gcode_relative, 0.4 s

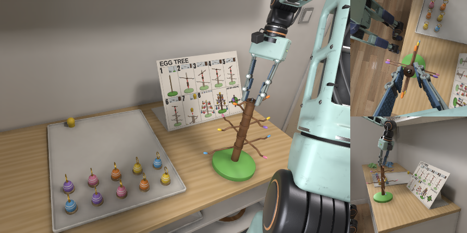R 413 -256 1057, -17 26 -95, 89 46 -3, 30. Base. Camera -60 279 1424, 72 -41 -57, -45 -89 7

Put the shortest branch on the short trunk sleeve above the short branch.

G91 G1 X0.0 Y0.0 Z0.0 A0.1 B0.2 C0.0 S45.7
